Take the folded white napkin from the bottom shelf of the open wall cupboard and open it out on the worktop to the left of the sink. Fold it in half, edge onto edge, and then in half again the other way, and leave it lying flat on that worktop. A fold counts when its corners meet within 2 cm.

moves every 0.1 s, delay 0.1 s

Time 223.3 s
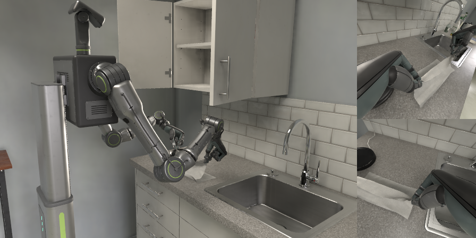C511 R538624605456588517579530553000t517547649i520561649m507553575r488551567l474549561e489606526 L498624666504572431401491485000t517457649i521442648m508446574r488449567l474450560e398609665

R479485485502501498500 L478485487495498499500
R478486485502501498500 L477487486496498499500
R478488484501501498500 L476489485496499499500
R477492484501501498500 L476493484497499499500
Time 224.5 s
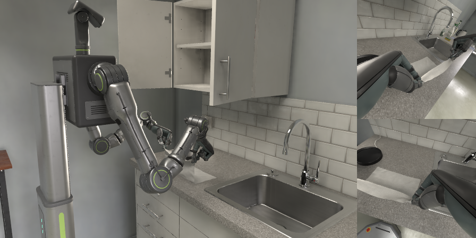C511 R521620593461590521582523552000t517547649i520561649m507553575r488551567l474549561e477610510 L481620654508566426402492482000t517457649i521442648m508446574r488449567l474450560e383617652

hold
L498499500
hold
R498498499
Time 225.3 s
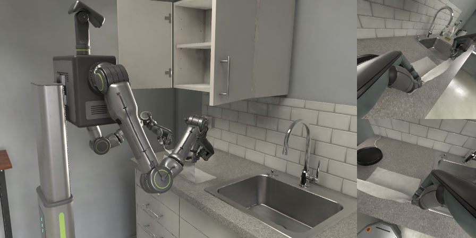C511 R521619593461590521582524552000t517547649i520561649m507553575r488551567l474549561e477610510 L481620654508566426402492482000t517457649i521443648m508446574r488449567l474450560e383617652

hold
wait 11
R500499499499499502500 L498499502500500501500
R501499499498499503500 L498499503499499502500
R502499499
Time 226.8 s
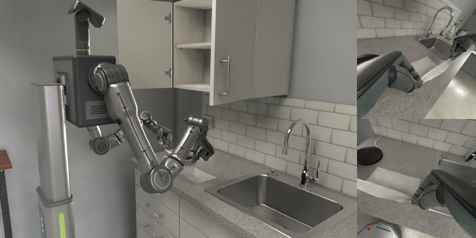C511 R521619593460589521582525552000t517547649i520561649m507553575r488551567l474549561e477610510 L481620654508566426402491482000t517457649i521443648m508446574r488449567l474450560e383617652

hold
L498499501500500501500
hold
hold
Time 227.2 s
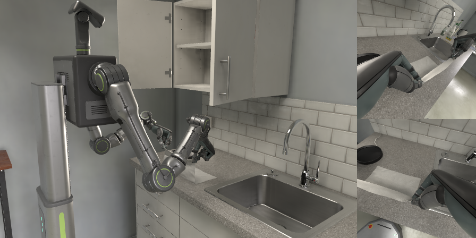C511 R522619593458589519581527552000t517547649i520561649m507553575r488551567l474549561e479609510 L481620655507566425402490481000t517457649i521442648m508446574r488449567l474450560e383617653

hold
hold
hold
R499500501500499500500 L500500501
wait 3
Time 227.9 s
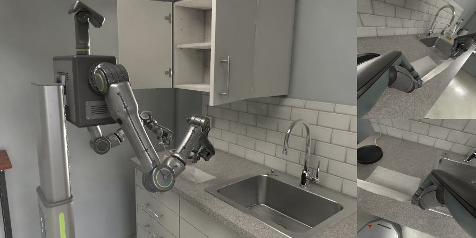C511 R522620593458589519581527553000t517547649i520561649m507553575r488551567l474549561e480609510 L481620655507566425402489481000t517457649i521443648m508446574r488449567l474450560e384617653

L498499500
hold
hold
hold
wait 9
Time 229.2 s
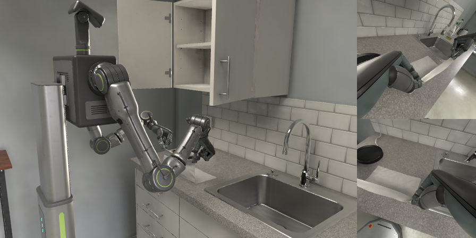C511 R522620593458589519580527553000t517547649i520561649m507553575r488551567l474549561e480609510 L481620655507566425402489481000t517457649i521443648m508446574r488449567l474450560e384617653

hold
R506501505500500501500 L506501505500501501500
R513503510499500502500 L513503510501502502500
R520505515499499503500 L519505515501503502500
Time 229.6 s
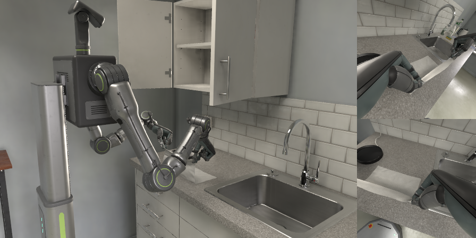C511 R523620593457588519580527553000t517547649i520561649m507553575r488551567l474549561e480609510 L481620656506566425402489482000t517457649i521443648m508446574r488449567l474450560e384617654

R523506517498499503500 L521506516502504503500
R522508517498499503500 L520508516502504503500
R521509516497499503500 L519508515503505502500
R519510515497499503500 L518510514504505502500
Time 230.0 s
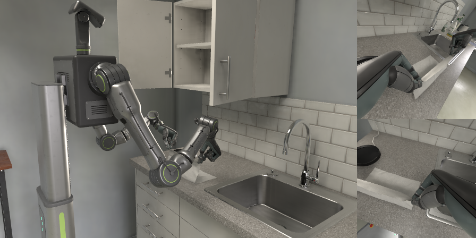C511 R530623599453587516578532554000t517547649i520561649m507553575r488551567l474549561e485607517 L489623661500567426402486486000t517457649i521443648m508446574r488449567l474450560e391613660

R519512514496499503500 L518511513505506502500
R519514514495499503500 L518513513506506502500
R519516514495499503500 L518515513506506502500
R517517514494499504500 L517516512506506501500
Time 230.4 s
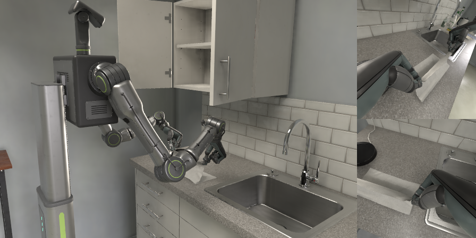C511 R537627603449585512576538553000t517547649i520561649m507553575r488551567l474549561e490606525 L495627665494571430402484492000t517457649i521442648m508446574r488449567l474450560e398609666

R516518513494500504500 L516518512507506501500
R515519512494500503500 L515518510507506501500
R514521511494500503500 L514519510508506501500
R514521511494500503500 L513520509508506501500
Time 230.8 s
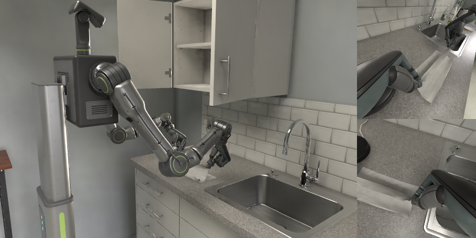C511 R542633607445583507574544551000t517547649i520561649m507553575r488551567l474549561e494603533 L500633669488575435402483498000t517457649i521442648m508446574r488449567l474450560e405605669

R512521510494500503500 L512520508509506501500
R508514507 L508514505
R503507504
R500501501499500499500 L499501501502501500500
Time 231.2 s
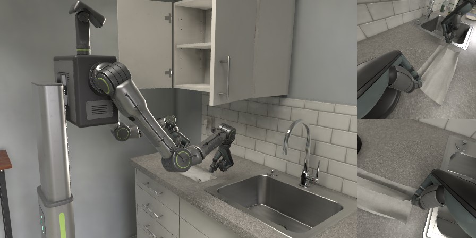C511 R546640610442581501571551548000t517547649i520561649m507553575r488551567l474549561e497601541 L504640672483580442402481503000t517457649i521442648m508446574r488449567l474450560e411601671

hold
L498499500
hold
hold
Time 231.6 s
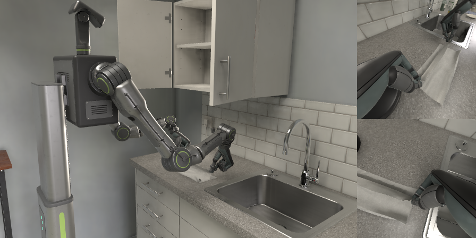C511 R546640611442582501572551548000t517547649i520561649m507553575r488551567l474549561e497601541 L504640672483581443402481503000t517457649i521442648m508446574r488449567l474450560e411601670

hold
hold
hold
hold
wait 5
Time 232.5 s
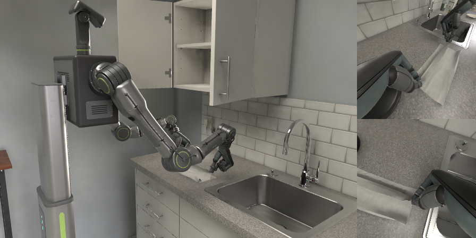C511 R547640611442582501572551548000t517547649i520561649m507553575r488551567l474549561e497601541 L504641672483581443402481503000t517457649i521442648m508446574r488449567l474450560e411601670

R502502502498500501500 L501502501502503501500
R504506505497501501500 L504505502504505503500
R507509507495501501500 L507507503506507504500
R508510508494501501500 L508508504507508505500
R507510507494501500500 L508509504506508504500
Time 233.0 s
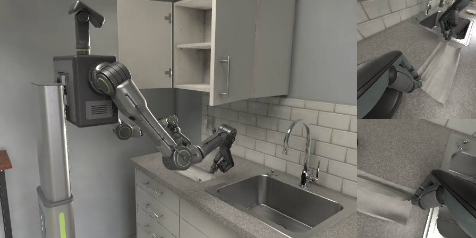C511 R548642612441581499571553546000t517547649i520561649m507553575r488551567l474549561e498600544 L505642672478582447403478507000t517457649i521442648m508446574r488449567l474450560e415599671

R506509507494502500500 L507509504505507504500
R503506505 L504506503504505503500
R501502502497501499500
hold
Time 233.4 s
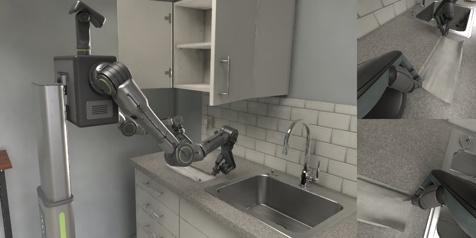C511 R550645614440580494572556541000t517547649i520561649m507553575r488551567l474549561e499597550 L508646674470583454405473513000t517457649i521442648m508446574r488449567l474450560e421594672

R499498500
hold
hold
hold
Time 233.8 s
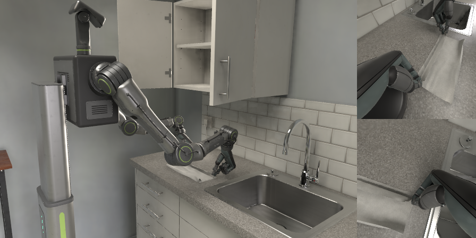C511 R550646614441580494572556541000t517547649i520561649m507553575r488551567l474549561e499597550 L508646674469584455405472514000t517457649i521442648m508446574r488449567l474450560e422593672

hold
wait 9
R499499499500500499500 L498499500500500499500
R500499500501500497500t502509497i501493498m500500501r500500501l500500501 L500499499500500497500t502489497i501506498m500501502r500500501l500500501
R501499500503500493500t502501498i500502499m500499506r500499502l500500503 L501499499500500495500t501497498i499495501m500501506r500500504l501501504
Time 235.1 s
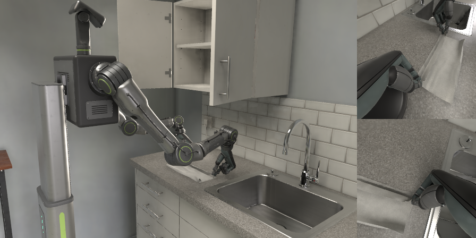C511 R551646614441581494572556541000t517547649i520561649m507553575r488551567l474549561e499597550 L508646674470584455405473514000t517457649i521442648m508446574r488449567l474450560e422593672

R501499501504500491500t501492499i498512500m500498509r500498506l501498508 L502499498501500494500t501504499i498487501m500501508r500502509l501503509
R500499500504500490500t501490499i498516501m500500507r500497510l501497508 L503500498501500493500t501506499i497483501m500503510r500503509l501502506
R500500501504500490500t500489500i498513500m500500504 L503500497501500493500t501507500i497482500m500501508
R500499503505500489500t500495500i499505500m500500503r500499505l501499503 L504500498500501492500t500504500i499492499m500501504r500501503l500500502
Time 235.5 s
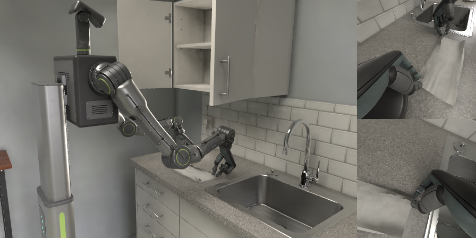C511 R552646614449586497577547543006t518539648i518573650m507552584r488548575l474547569e496600548 L510646674475586456403479514004t518461648i519429649m508449585r488452576l474453568e420595671

R502500507507498486500t500499500m500500503r500500502 L508500498499501491500i500499499m500499502r500500502
R503500511510496483500m500500503 L512501499499502490500i500502500l500500502
R503500514511495481500 L515501499498503490500l501500502
R504499516512495480500m500500502 L516501500498503490500
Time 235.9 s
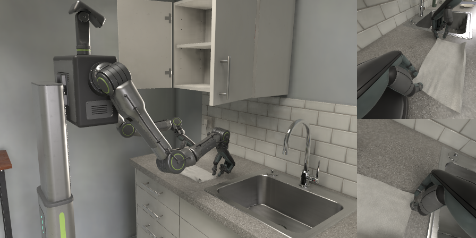C511 R554647617463593503582531548010t518537648i518575649m508552587r488548578l475546571e491604546 L513647673483588456402489515009t518463648i518425649m508448588r488452578l474453570e419596671

R504499517511495482500 L517500500498503490500
R505498518510495484500 L518500500498503491500
R505497518509496486500 L520498500498504492500
R506493518509496487500 L520494500498504493500
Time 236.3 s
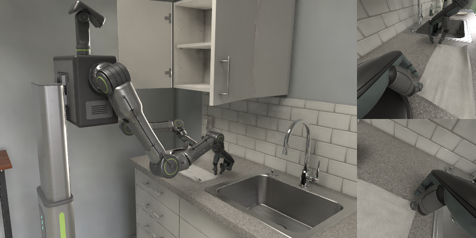C511 R556647623482597513583508555009t518537648i518575649m508552588r488548578l475546571e483608544 L520647673490588454402499520009t518464648i518425649m508448588r488452579l475453571e422593673

R504483515508498489500 L516483500499502493500
R503470510507500490500 L511470499499501493500
R501460506506501492500 L506460499499500493500
R499458503506502493500 L503459498498499493500
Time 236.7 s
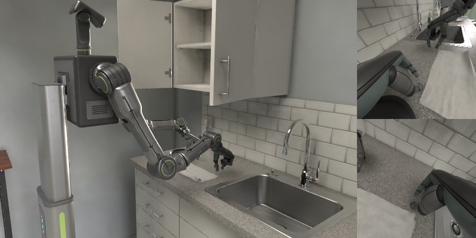C511 R559641628494598521582493557009t518537648i518575649m508552588r488548578l475546571e480610544 L526642673495588453403507522009t518464648i518425649m508448588r488452579l475453571e426588675

R499470502504501495500 L501470499
R499484501 L500484499
hold
L499498500
